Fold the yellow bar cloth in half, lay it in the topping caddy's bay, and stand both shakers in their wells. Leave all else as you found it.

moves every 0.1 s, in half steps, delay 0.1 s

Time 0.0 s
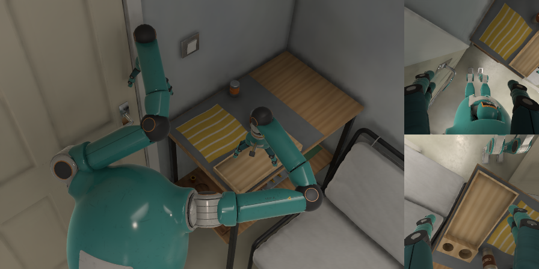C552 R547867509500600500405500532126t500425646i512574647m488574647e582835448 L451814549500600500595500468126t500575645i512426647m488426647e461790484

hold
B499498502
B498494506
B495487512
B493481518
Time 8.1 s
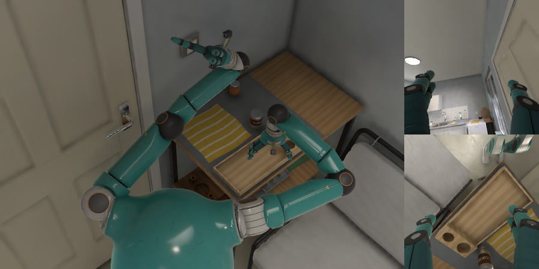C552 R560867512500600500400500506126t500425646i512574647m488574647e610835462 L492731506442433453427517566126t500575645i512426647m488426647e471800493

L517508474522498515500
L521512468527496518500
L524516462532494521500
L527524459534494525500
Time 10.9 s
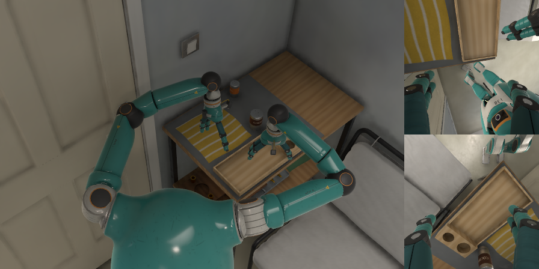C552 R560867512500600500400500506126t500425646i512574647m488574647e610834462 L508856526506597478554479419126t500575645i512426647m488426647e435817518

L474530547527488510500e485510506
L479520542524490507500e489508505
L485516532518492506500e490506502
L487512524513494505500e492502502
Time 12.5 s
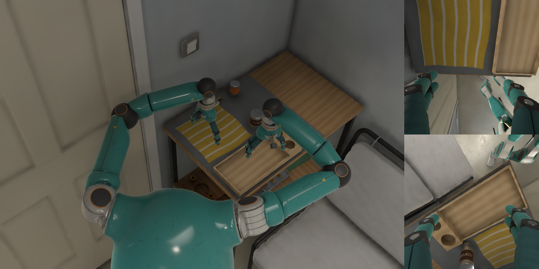C552 R557868520500600500402500479117t500433648i512567648m488567648e607832469 L501864540500600500563500422117t500566647i512433648m488433648e431820519

R483506533502466500500i500494498m500494498e487492524 L496508509i500501499m500501499
R483506533502468500500t500506499i500495499m500495499e483490526 L496510509t500494499i500503499m500503499
R484504530500468500500t500508500i500496500m500496500e486490522 L496508509t500494500i500504500m500504500
R484502528500468502500t500506499i500495500m500495500e486488520 L496506509t500494500i500508500m500508500
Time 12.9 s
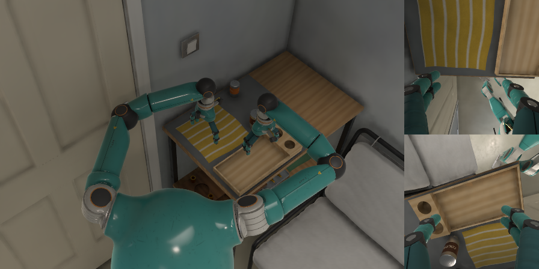C552 R553869528500600500412500452105t500438646i512560647m488560647e603830476 L500866542500600500563500422108t500562646i512438647m488438647e430821519

R484504528500468502500t500507500i500495500m500495500e485496522 L495510507t500497501i500503501m500503501
R482502531500466500500i500495500m500495500e482506527 L497510507t500489501i500509501m500509501
R483504533500466500500t500507500i500495500m500495500e480500527 L497510507t500497500i500504500m500504500
R483504535502468500500t500504500i500495500m500495500e479490525 L495510507t500493499i500506499m500506499
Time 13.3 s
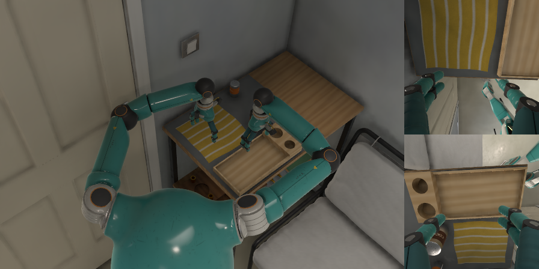C552 R549870534500600499425499434094t500444646i512555647m488555647e600830480 L499868543500600500563500422094t500555647i512444648m488444648e430822519

R485502534502468500500t500506500i500495500m500495500e481496523 L495510507t500495499i500502499m500502499
R485504534500468500500i500495500m500495500e477502526 L495510507t500493499i500506499m500506499
R485504534500468500500t500507500i500495500m500495500 L498508509t500494500
R483504533500466500500t500508500i500495500m500495500 L498510509t500493500i500508500m500508500
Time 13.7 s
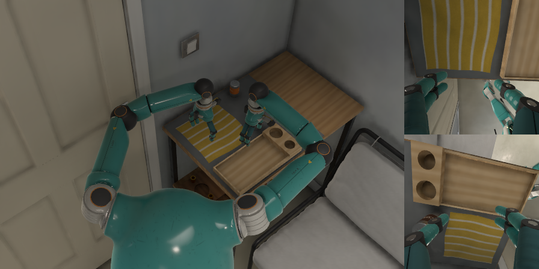C552 R546870542500600500446499416081t500451646i512549647m488549647e594829488 L499871545500600500563500422080t500548646i512451646m488451646e429823519

R483502533500466500500i500495500m500495500 L497512507t500494500
R481500533502468500500t500507500i500495500m500495500 L497508507t500494499i500506500m500506500
R483504533502468500500i500495500m500495500 L498508509t500495500i500505500m500505500
R483506533500468500500t500501500i500495500m500495500 L498508509t500501500i500505500m500505500
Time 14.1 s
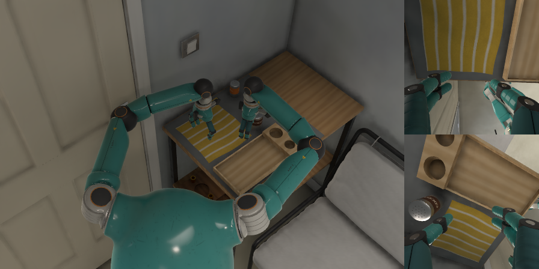C552 R542871550500600500469500405067t500459646i512543646m488543646e588830493 L498873547500600500563500422067t500541645i512457646m488457646e429824520

R483506533500468500500t500502500i500495500m500495500 L497508507t500499500i500502500m500502500
R481504533502466500500t500508499i500494500m500494500 L497508507t500489499i500508500m500508500
R483502535502466500500t500502500i500498500m500498500 L497508507t500497500i500503500m500503500
R485502534500468500500t500509498i500493499m500493499 L497508507t500490499i500509499m500509499
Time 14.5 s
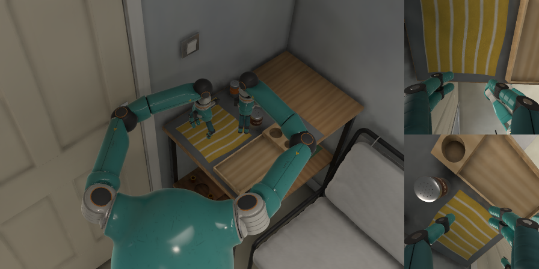C552 R538872556500600500491500400057t500464645i512538647m488538647e583831497 L498874548500600500563500422057t500536645i512462646m488462646e429825520

R485506532500468500500t500497500i500501500m500501500 L497510507t500504500i500499500m500499500
R483506533502468500500i500501500m500501500 L497510505
R482506531502466500500 L495508505
R484504530500466500500 L494508508
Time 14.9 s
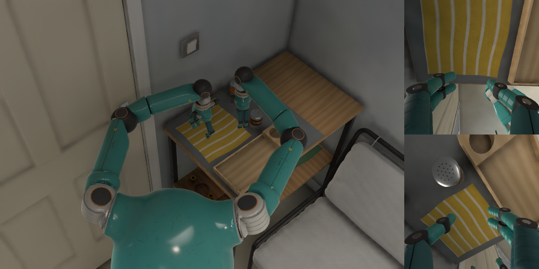C552 R535873563500600500516500401057t500463645i512537646m488537646e576830502 L497876550500600500563500422057t500538645i512464646m488464646e429826520

R484506530500468500500 L496510509
R484508530500468500500 L498510509
R485506532500466500500 L497508507
R485502532502468500500 L497508505
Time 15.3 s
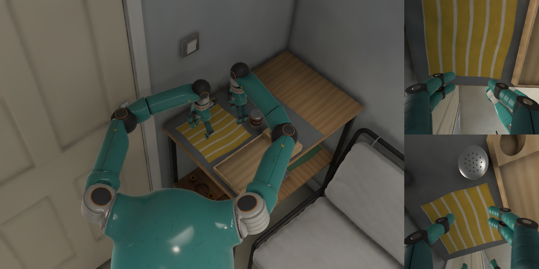C552 R531874571500600499544499410059t500461645i512537646m488537646e566830507 L496878551500600500563500422059t500539645i512463646m488463646e429827520

R484502528502470500500 L497506505
R485502526500474500500 L499504504
R488500521500480502500 L498504502
R493502514502486500500 L498504502
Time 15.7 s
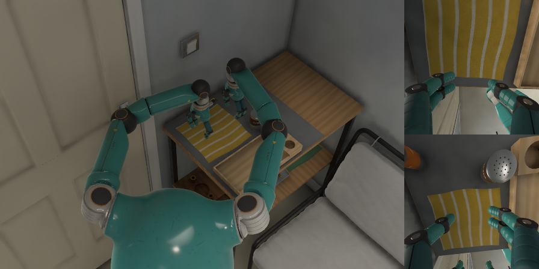C552 R528875577500600499560499420059t500461645i512537646m488537646e558829510 L496880552500600500563500422059t500539645i512463646m488463646e429828520

R497500507502494500500
hold
hold
hold
R500506502t500502500i500498500m500498500 L498502500t500498500i500502500m500502500
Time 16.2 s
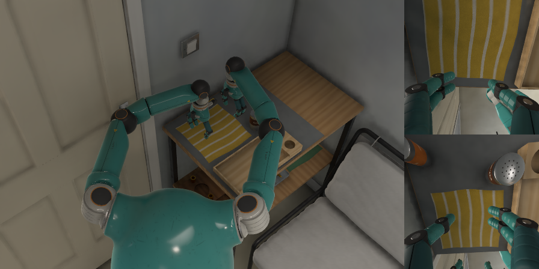C552 R528875578500600500563500422059t500461645i512537646m488537646e557829510 L495880553500600500563500422059t500539645i512463646m488463646e429828520

R500510502t500508499i500494500m500494500 L498504502t500492499i500506499m500506499
R499514504t500505500i500497500m500497500 L497510505t500495500i500504500m500504500
R499518504t500514497i500489498m500489498 L497514507t500486498i500511499m500511499
R497524505t500503500i500497500m500497500 L495518507t500497500i500502500m500502500
